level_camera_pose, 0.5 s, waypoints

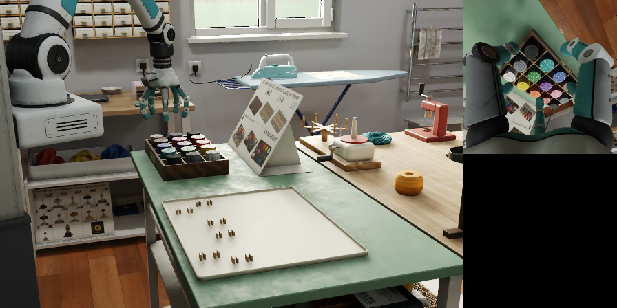R -220 382 1769, 1 100 0, -16 0 99, 110, tips 0 -63 147, 59 -20 147, 37 51 147, -37 51 147, -59 -19 147. Base. Camera 1396, 0 28 96, 100 1 0
R445595692501600500484500599110t500500500i500500500m500500500r500500500l500500500 B500500500

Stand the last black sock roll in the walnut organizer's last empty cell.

R441582694500600500484500599151t500479500i521493500m513517500r487517500l479493500
